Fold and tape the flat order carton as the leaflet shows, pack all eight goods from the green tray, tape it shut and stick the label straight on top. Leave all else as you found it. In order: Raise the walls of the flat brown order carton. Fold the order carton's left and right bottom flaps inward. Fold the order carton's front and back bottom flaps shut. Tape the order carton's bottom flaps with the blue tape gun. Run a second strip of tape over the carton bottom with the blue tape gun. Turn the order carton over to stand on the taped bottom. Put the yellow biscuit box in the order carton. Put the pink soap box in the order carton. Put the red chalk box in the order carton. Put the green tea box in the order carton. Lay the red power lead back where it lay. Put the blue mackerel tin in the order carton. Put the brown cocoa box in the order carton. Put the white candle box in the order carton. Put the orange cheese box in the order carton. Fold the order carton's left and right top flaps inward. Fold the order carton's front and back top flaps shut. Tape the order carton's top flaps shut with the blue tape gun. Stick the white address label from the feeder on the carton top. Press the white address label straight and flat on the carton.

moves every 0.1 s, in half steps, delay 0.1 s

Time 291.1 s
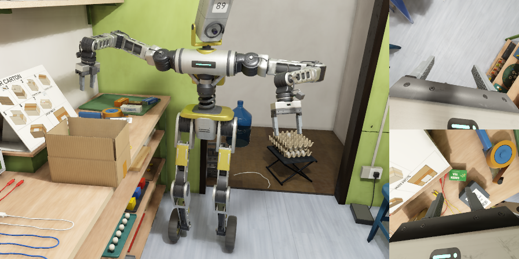C523 R364606632482598510549501587052e390555697 L589626544509591459403499477090e634579618

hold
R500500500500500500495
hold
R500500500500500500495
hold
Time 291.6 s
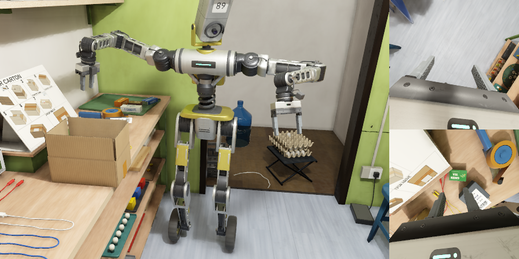C523 R363606633482598510549501587037e391555697 L589626544509591459403499477090e634579618

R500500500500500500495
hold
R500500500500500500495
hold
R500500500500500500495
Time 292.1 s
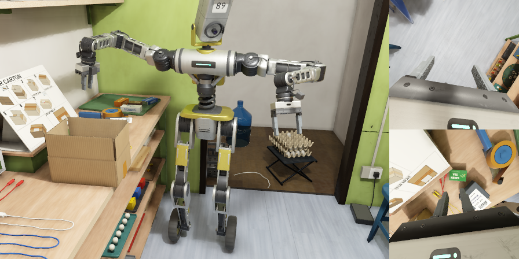C523 R363606633482598510549501587027e391555697 L589626544509591459403499477090e634579618

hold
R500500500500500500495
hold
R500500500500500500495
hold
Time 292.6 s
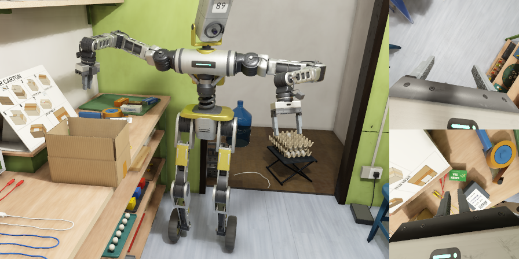C523 R363606633482598510549501587012e391555697 L589626544509591459403499477090e634579618

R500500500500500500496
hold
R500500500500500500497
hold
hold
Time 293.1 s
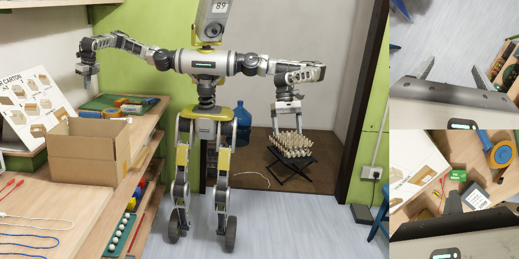C523 R363606633482598510549501587000e391555697 L589626544509591459403499477090e634579618

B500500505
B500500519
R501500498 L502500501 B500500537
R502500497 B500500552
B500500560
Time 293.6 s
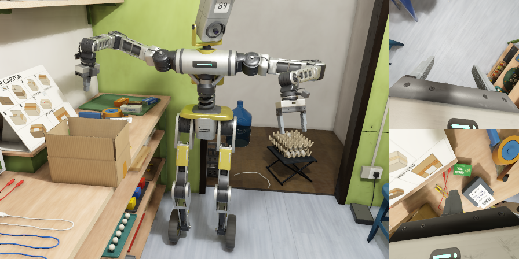C523 R367606618481598508540501591000e388556685 L600626552513591460405499467090e638578631

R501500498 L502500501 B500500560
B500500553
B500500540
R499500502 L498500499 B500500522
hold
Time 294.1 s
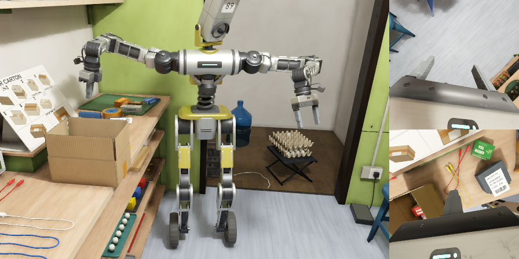C523 R378606594480598505524500597000e386556664 L618626569519591463412499452090e642578652

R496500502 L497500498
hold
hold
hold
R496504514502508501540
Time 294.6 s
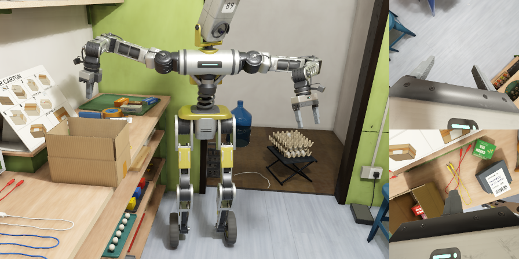C523 R377606594480598504524501597000e386555664 L618626569519591463412499452090e642579653

R493510533501516503540
R490516550502524504540
R486524561504532505540
R483532569503536506540
R481538572503536506524
